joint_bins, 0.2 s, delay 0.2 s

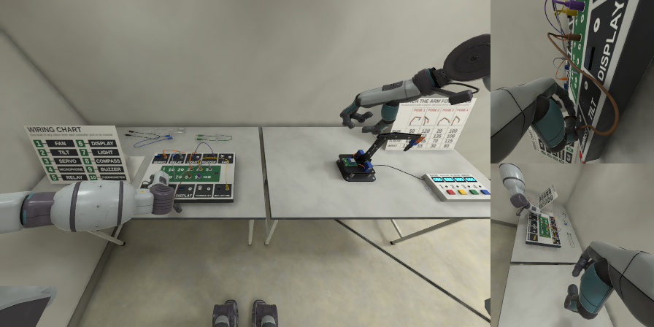R joints 87 82 -69 115 105 -62 -26, 563 -370 391, 0 0 -100, 57 82 0, 9, tips 24 37 133, 26 79 136, 9 54 93. L joints 72 64 -108 117 -7 -90 62, 545 456 63, 12 80 -58, -99 9 -8, 0, tips 23 -44 134, 31 -69 137, 8 -56 79. Torso joints 546. Base. Head 0 51. Camera 134 0 740, 63 0 -78, 0 -100 0

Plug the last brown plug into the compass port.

128 128 128 128 128 128 128 19 128 128 128 128 128 128 128 128 128 127 127 128 126 127 129 129 1 128 128 128 128 128 128 128 128 128 128 128 128 128 128 128
